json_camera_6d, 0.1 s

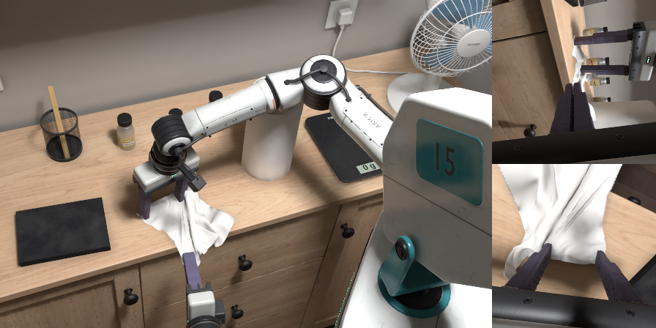R -184 87 1365, -18 54 82, -80 41 -44, 76. L -116 197 1275, -22 -61 76, 4 -79 -62, 2. Camera 1962, 9 -65 -76
{"right": {"position": [-0.184, 0.087, 1.365], "rotation": [0.572, 0.736, -0.363, -0.801, 0.405, -0.440], "gripper": 0.076}, "left": {"position": [-0.116, 0.197, 1.275], "rotation": [-0.976, 0.102, -0.195, 0.041, -0.786, -0.617], "gripper": 0.002}}

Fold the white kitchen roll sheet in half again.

{"right": {"position": [-0.184, 0.087, 1.366], "rotation": [0.572, 0.737, -0.360, -0.800, 0.406, -0.441], "gripper": 0.076}, "left": {"position": [-0.119, 0.206, 1.272], "rotation": [-0.975, 0.103, -0.195, 0.040, -0.787, -0.616], "gripper": 0.000}}
